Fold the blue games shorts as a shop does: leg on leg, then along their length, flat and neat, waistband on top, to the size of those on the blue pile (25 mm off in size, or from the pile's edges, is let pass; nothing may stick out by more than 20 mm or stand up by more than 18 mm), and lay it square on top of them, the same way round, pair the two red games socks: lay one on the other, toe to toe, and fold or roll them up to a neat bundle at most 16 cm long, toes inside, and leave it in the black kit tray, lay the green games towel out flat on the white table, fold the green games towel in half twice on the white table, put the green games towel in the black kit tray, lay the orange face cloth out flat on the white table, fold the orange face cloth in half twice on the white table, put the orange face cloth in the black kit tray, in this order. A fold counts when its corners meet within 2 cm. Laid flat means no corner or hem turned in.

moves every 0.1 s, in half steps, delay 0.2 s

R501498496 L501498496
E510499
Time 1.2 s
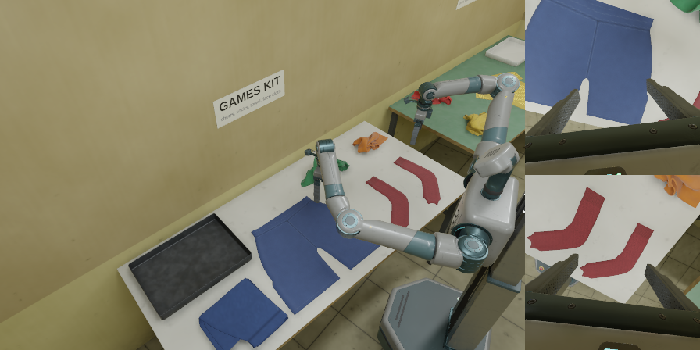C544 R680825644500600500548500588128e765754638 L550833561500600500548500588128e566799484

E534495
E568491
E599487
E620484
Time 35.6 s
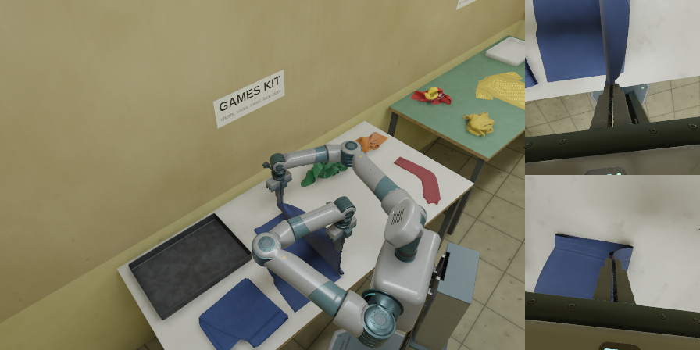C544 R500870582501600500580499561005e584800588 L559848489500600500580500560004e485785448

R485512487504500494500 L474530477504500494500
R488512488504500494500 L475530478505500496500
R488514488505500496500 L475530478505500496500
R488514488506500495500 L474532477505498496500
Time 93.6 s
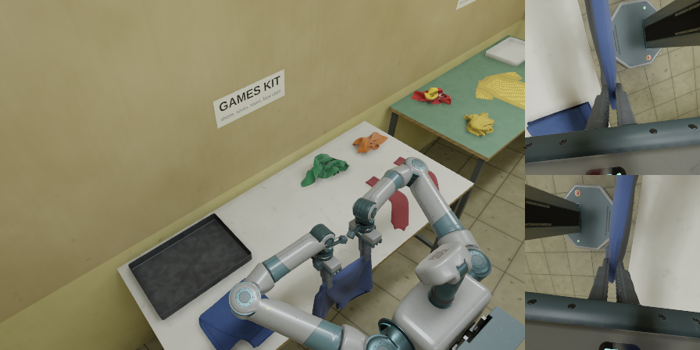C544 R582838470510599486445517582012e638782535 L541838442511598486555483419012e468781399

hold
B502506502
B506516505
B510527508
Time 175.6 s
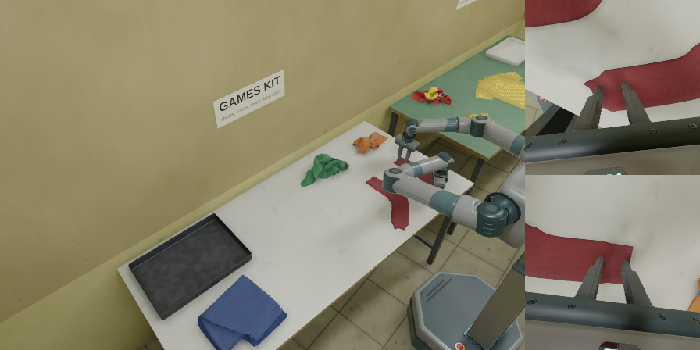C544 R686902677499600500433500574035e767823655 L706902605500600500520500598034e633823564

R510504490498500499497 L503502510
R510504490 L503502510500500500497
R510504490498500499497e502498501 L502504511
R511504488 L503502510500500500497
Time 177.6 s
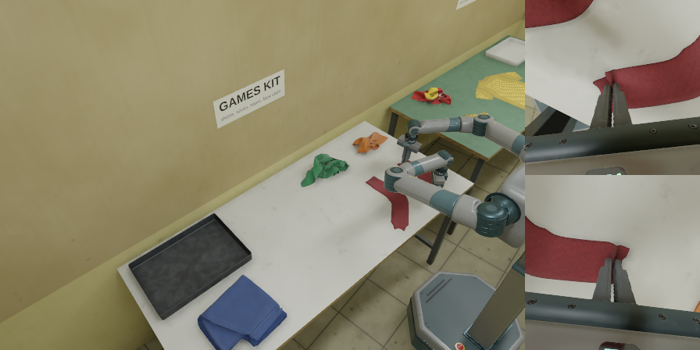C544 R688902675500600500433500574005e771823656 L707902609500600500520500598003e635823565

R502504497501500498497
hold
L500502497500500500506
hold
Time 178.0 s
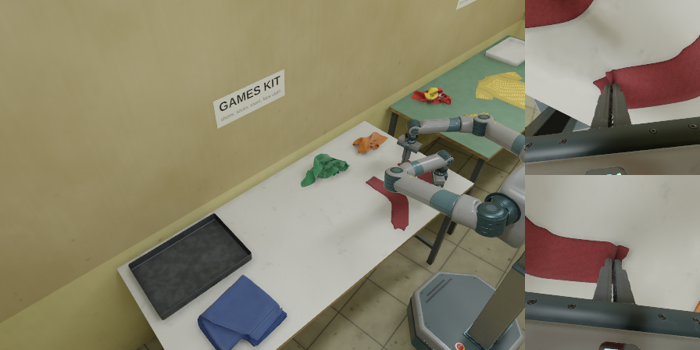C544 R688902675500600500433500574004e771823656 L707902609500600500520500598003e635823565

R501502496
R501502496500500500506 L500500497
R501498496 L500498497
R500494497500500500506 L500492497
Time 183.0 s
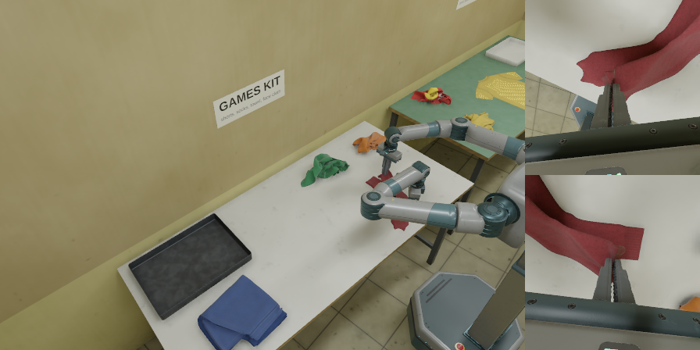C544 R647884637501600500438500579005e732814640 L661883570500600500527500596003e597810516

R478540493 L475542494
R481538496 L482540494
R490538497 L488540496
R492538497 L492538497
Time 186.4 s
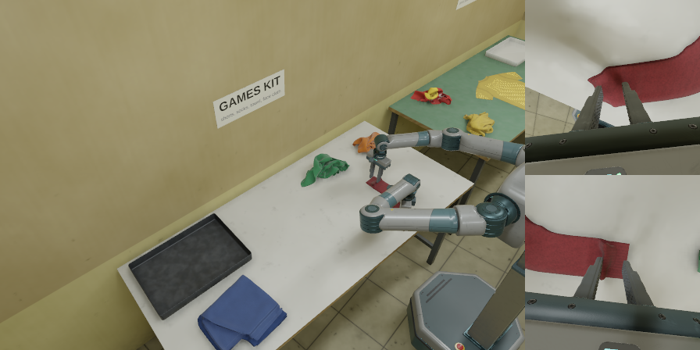C544 R636896639500600500438500579038e721820629 L652896564500600500527500596037e595816503

R516498485499496502500 L497500480504500498500
R518500483500494500500e510500510 L496504475506500499500
R516502485500494500500 L497508478507500498500
R510506490 L499514482506500499500
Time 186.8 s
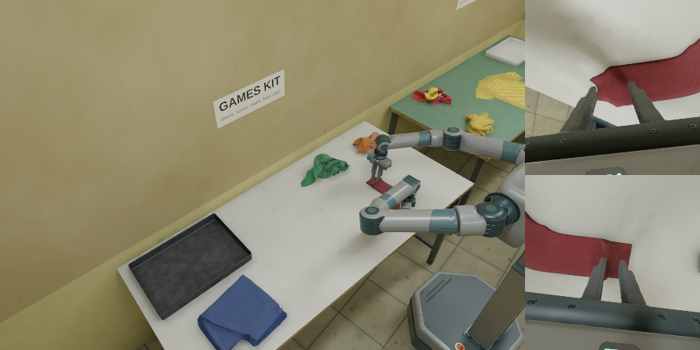C544 R637896638500600500437500578024e722820630 L651896562501600502527498596059e594816501

R506514495 L500518490
R504526498 L501524496503500500500
R503532500 L501528498
R503526500 L501522498
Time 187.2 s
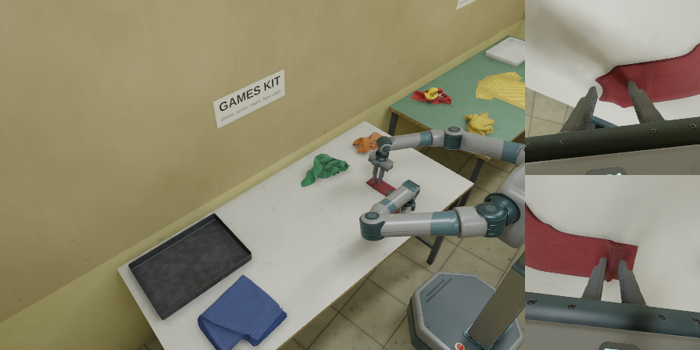C544 R639898637500600500435500576024e724820631 L651899560501600504527495596059e594817495

hold
hold
hold
hold
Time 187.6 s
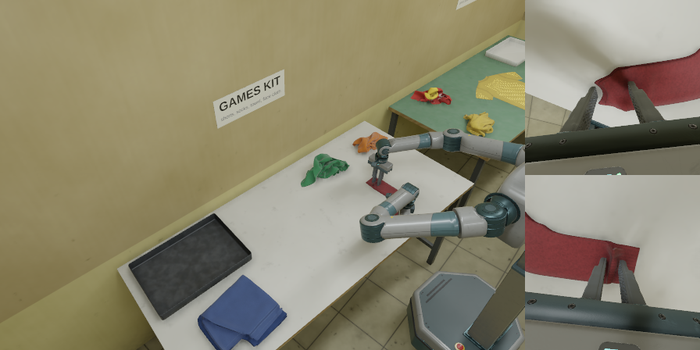C544 R639901637500600500435500576024e723823630 L651902560501600505527494596059e594819494

hold
R496502509500500500528
R488502516
R488500516
R493496512
R494480511
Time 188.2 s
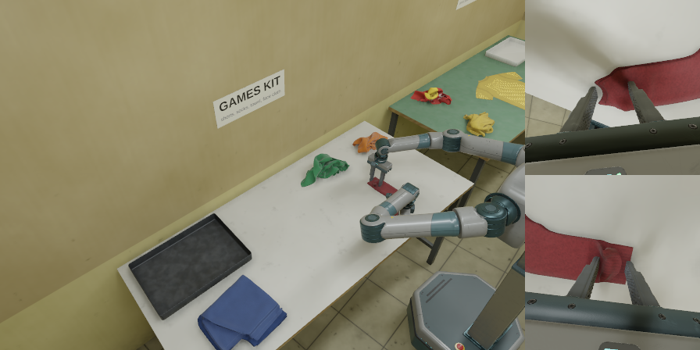C544 R638901638500600500435500576052e722823629 L651902560501600505527494596059e594820494

R493466512
R489466514497500498500
R488480516495500494500
R488494516492500491500
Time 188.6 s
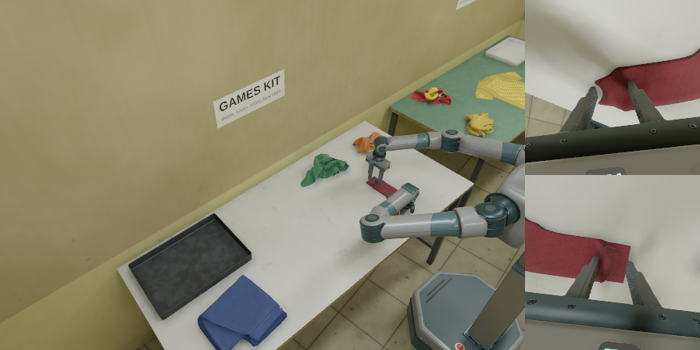C544 R636899640500600500435500576052e720821627 L651902560502600505527494596059e594820494

R493498510492500494500
hold
hold
hold
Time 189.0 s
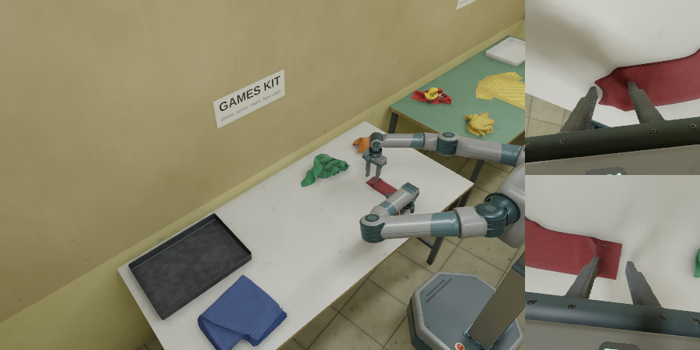C544 R633897643504600495435507576052e710818617 L651902560502600506527494596059e594820494

hold
hold
hold
hold
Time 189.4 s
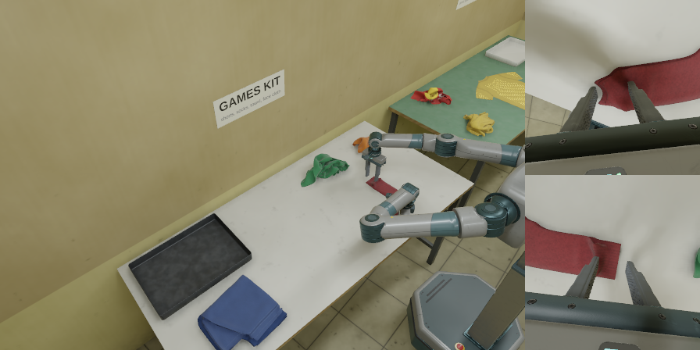C544 R633897643504600494435507576052e709818615 L651902560501600505527494596059e594820494

R507498498
R508498496
hold
hold
R507496498
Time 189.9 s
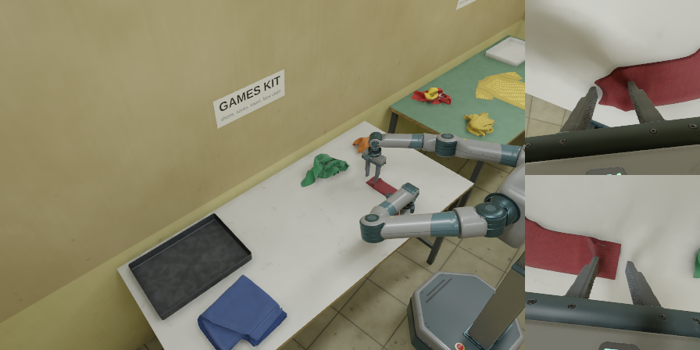C544 R633897643504600494435507576052e709818615 L651902560502600506527494596059e594820494

hold
hold
R507500498
R508504496
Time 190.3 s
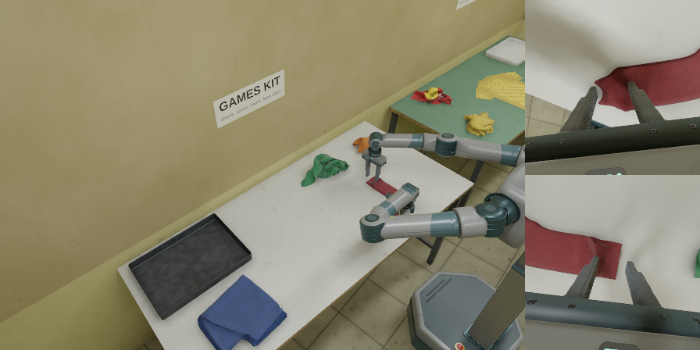C544 R633897643504600494435507576052e710818616 L651902560502600506527494596059e594820494

R509510494
R509514494
R508518496
R506518495
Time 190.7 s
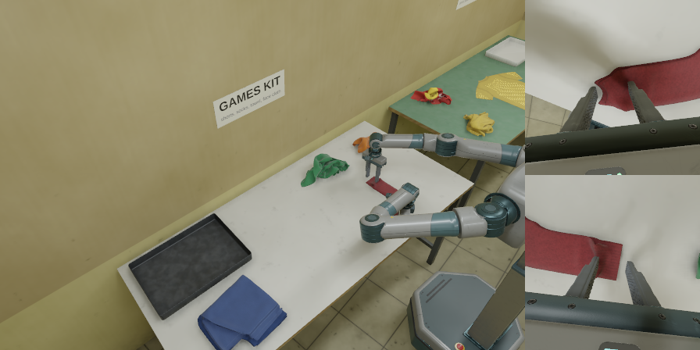C544 R634898642504600494435507576052e710819617 L651902560502600506527494596059e594820494

R506516495
R505512496
hold
hold
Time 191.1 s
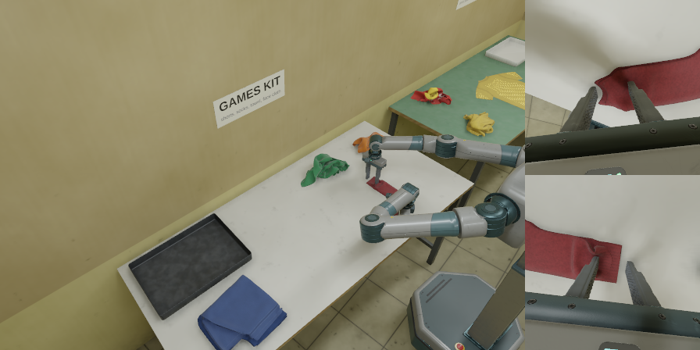C544 R634902642504600494435507576052e710821616 L651902560502600506527494596059e594820494

hold
hold
R508504496500500500497 L503502502499500502497
R510504493498500499500 L505502504
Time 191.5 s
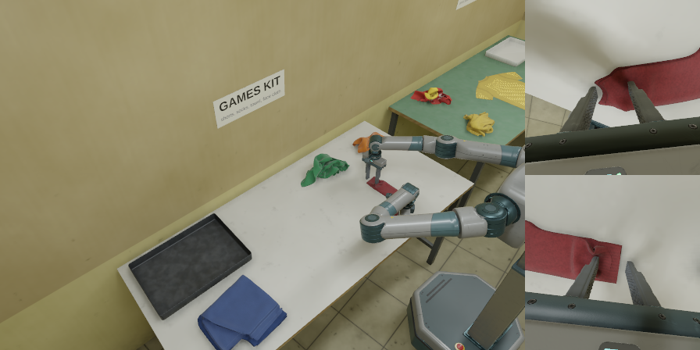C544 R634902642505600494435508576052e710821615 L651902560501600506527494596059e594820494

R510504493497500498497 L505502506498500499497
R510504493497500498500 L505502506498500499500
R509504494498500496497 L504502505500500500497
R510504493 L504502505
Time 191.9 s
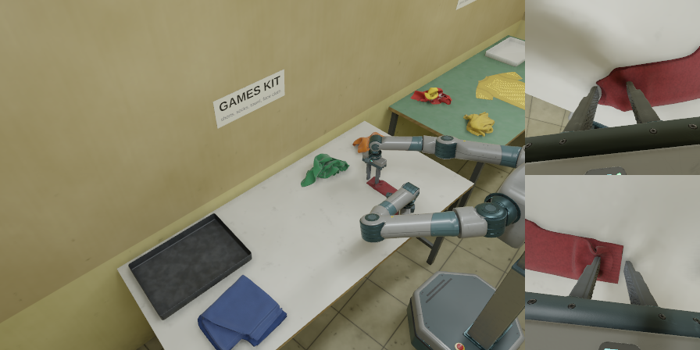C544 R634902642506600493436509576046e709821615 L651902560501600505527494596053e594820495

R512504491500500500497 L504502505499500502497
R513504490 L505502506
R513504492499500502497 L505502506497500500497
R512504491 L505502506
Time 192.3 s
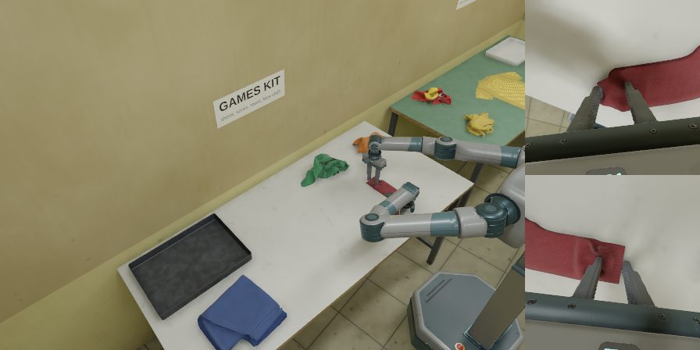C544 R635902641507599492436510576040e707820612 L651902561501600506527494596047e594820496

R509504492500500500497 L504502505500500500497
R509504492 L504502505
R509504494500500500497 L504502505500500500497
R509504494 L504504508
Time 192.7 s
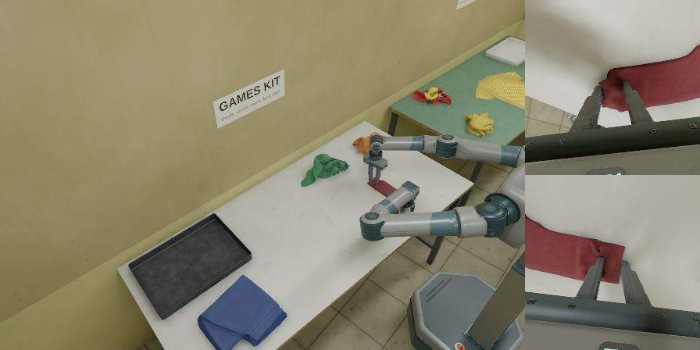C544 R636902640507599492436510576034e711821617 L652902562501600505527494596040e595820497

R509506494500500500497 L504504508497500500497
R509506492
R509506494500500500497 L504504505499500502497
R510506493 L504504505
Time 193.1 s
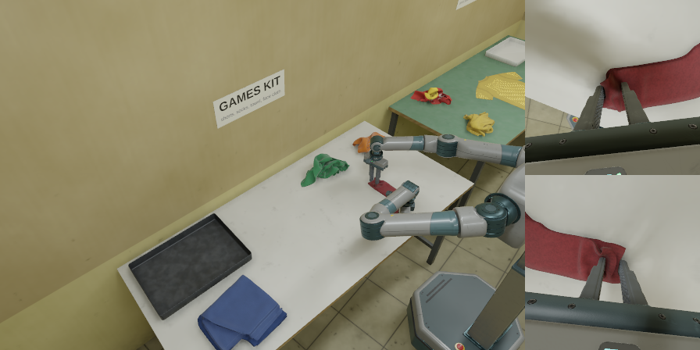C544 R637902639507599492436510576028e712822618 L652902563502600505527495596034e595820498

R509506494500500500497 L504504505500500500497
R509506494 L505504506
R506506495500500500497 L504504505498500499497
R506506495 L505504506
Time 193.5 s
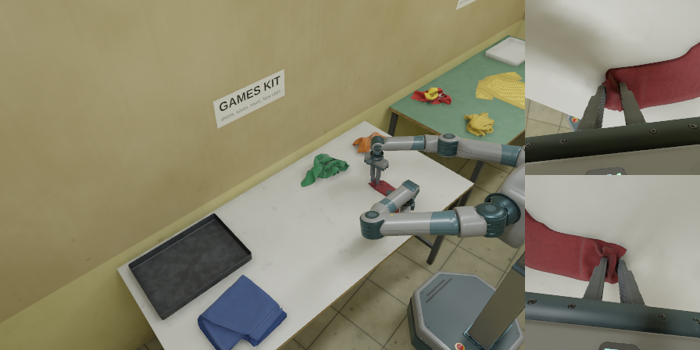C544 R637902638507599492436511576021e714822620 L652902564501600506527494596028e595820499

R505506496502500501497 L504504505499500502497
L504504508
R504506498502500501497 L505504506499500502497
L505506506
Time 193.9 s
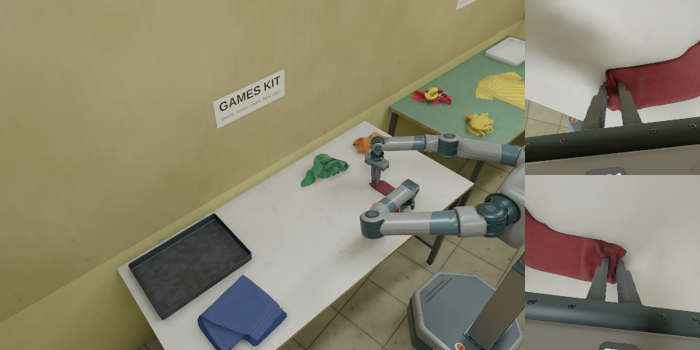C544 R638902638507599492436511576016e714822621 L652902565501600505527494596021e595820500

R503508500500500500497 L502506504498500499497
hold
R503508500500500500497 L503506500500500500497
hold
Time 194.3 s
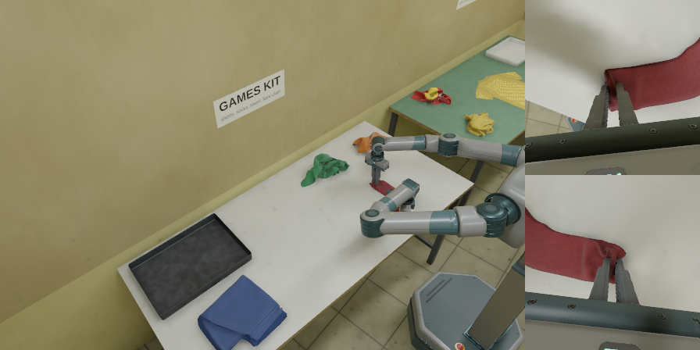C544 R638901638507599492436511576011e714822621 L653902566502600505527495596015e595820501

L501506498499500502497
hold
L501506498497500500497
hold
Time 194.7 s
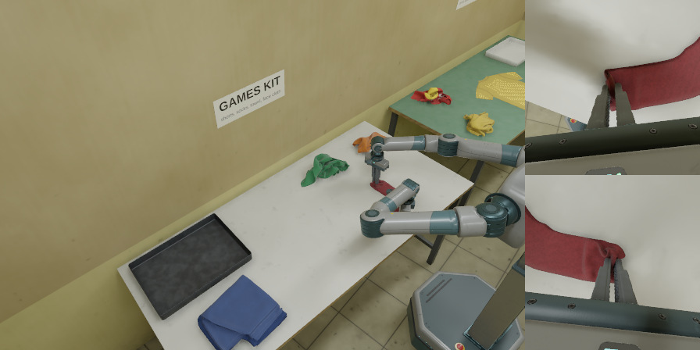C544 R638901638508599492436511576008e714822620 L653902566501600506527494596010e595821501

hold
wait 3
R504500501502500504497 L502504497500500500497
R506490499504500505500e518494526 L502502497
R508476496507500508500
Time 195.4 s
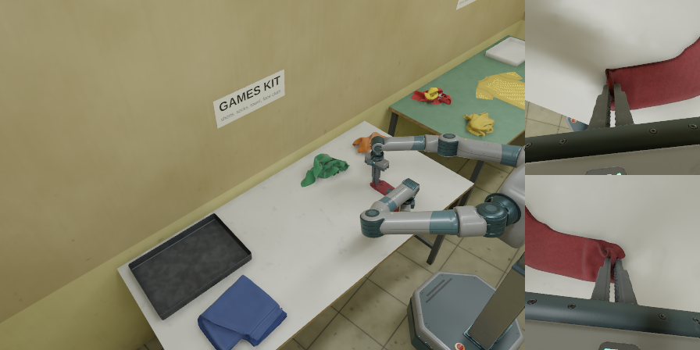C544 R638901638508599492436511576008e714822621 L653902566501600505527494596007e595820501

R510460493510500510500 L501502498497500500500
R515452484515500514500
R521452478518500516500
R525460474520500517500
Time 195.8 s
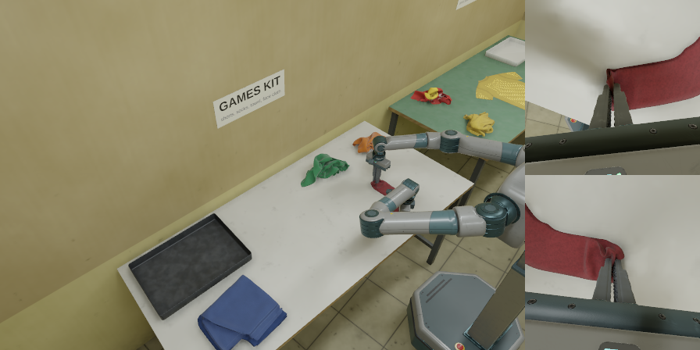C544 R638899637504600495435506576005e720821627 L653902566502600506527494596006e595820501

R527468470521500518500
R531476466521500518500
R532482464521500518500
R534490465521500518500
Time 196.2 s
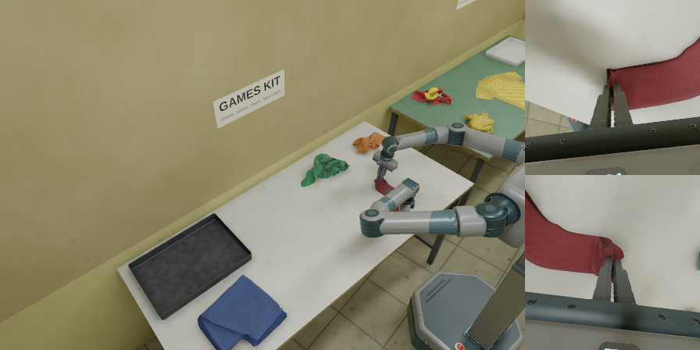C544 R642892633494600508435490576005e730818637 L653902566502600505527495596006e595820501

R531496466520500520500
R527506470520500520500e530508517
R526514472521500518500
R525522474521500518500
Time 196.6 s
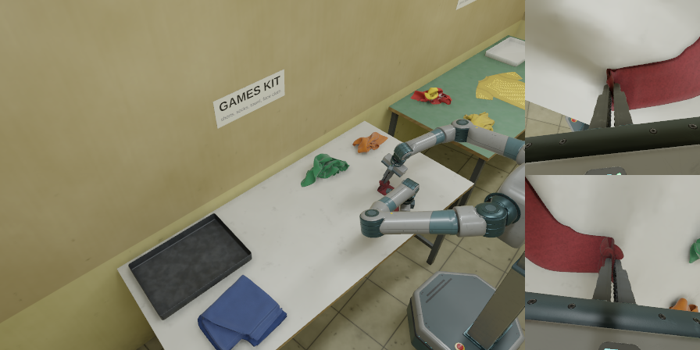C544 R647890628483596521438473573005e738818643 L653902566502600505527495596006e595820501

R524526475521500518500
R521530476520500517500
R518528479518500516500
R515524484513500512500
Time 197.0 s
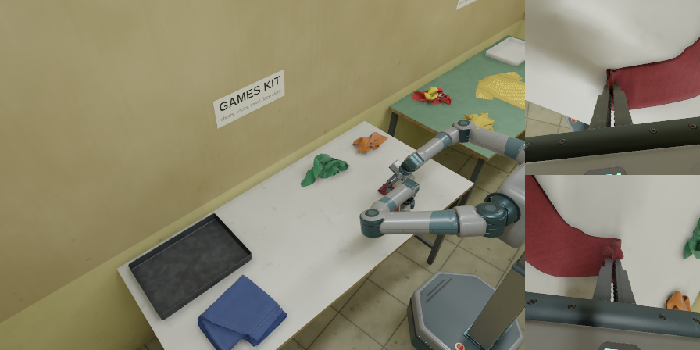C544 R650893623473590533442457569005e741821644 L653902566502600505527495596006e595820501

R511518488510500510500
R506510495
R505506496503500502504
hold
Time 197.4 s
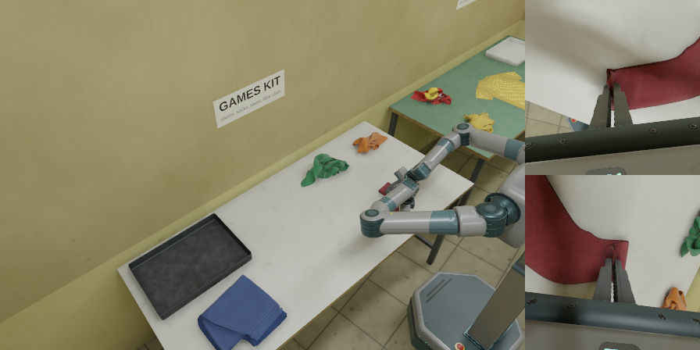C544 R653897620465585541445447565005e743826644 L653902566502600505527495596006e595820501

hold
hold
hold
hold
hold
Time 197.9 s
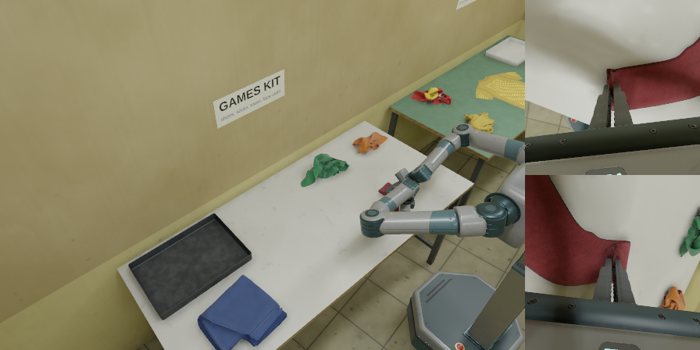C544 R653898620465584542446445564005e743827643 L653902566502600505527495596006e595820501

hold
R499500502
hold
R499500502
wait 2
R505500496
R509500492
